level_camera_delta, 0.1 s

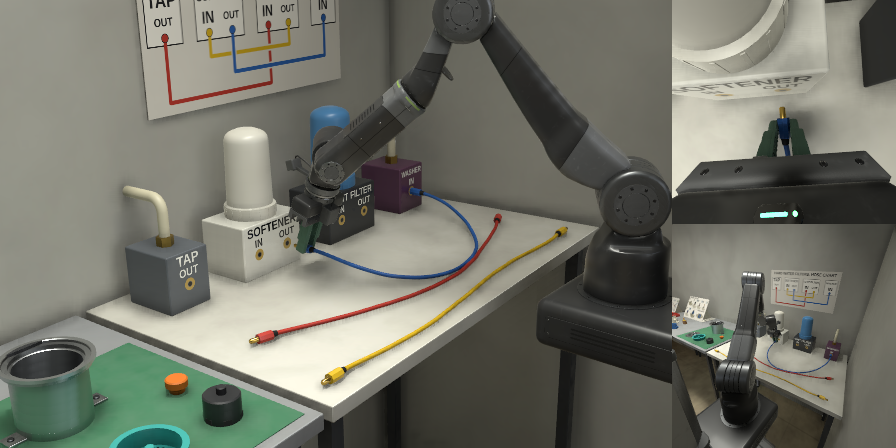R -80 583 1639, -27 94 21, 62 0 78, 17. Camera 640, -1 31 95, 100 3 0

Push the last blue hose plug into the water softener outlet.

R495499506500500500484
